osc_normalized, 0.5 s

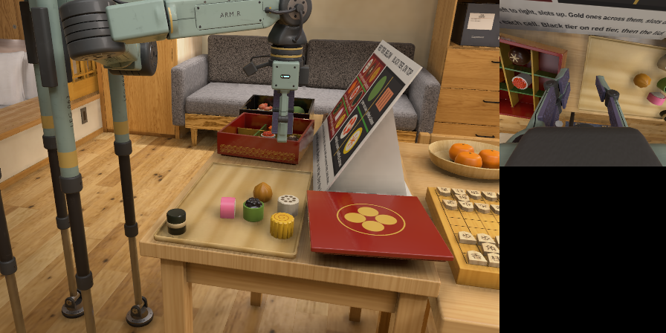R 635 -158 857, 0 1 -100, 14 -99 -1, 46. Base. Camera 751 -1067 1133, -18 91 -37, 98 21 2

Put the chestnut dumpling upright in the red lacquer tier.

[-0.047, -0.636, -0.016, -0.004, -0.006, 0.245, 0.16, 0.000, 0.000, 0.000]
